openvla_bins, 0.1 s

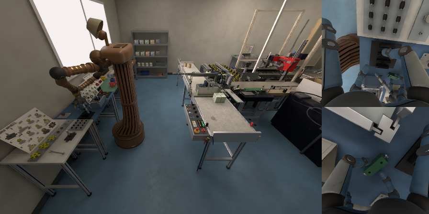R -1180 8 1828, 0 82 57, -29 54 -79, 42, tips 0 -31 179, 146 0 158, 0 31 179, -146 0 157. L -1006 29 1552, 0 82 58, -61 46 -65, 59, tips 0 40 179, 140 0 163, 0 -39 179, -145 0 159. Base. Camera 1101, 0 -82 -58

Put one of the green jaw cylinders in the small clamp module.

128 128 128 128 128 128 54 128 128 128 128 128 128 128 128 128 128 128 128 128 128 128 128 128 128 77 128 128 128 128 128 128 128 128 128 128 128 128 128 128 128
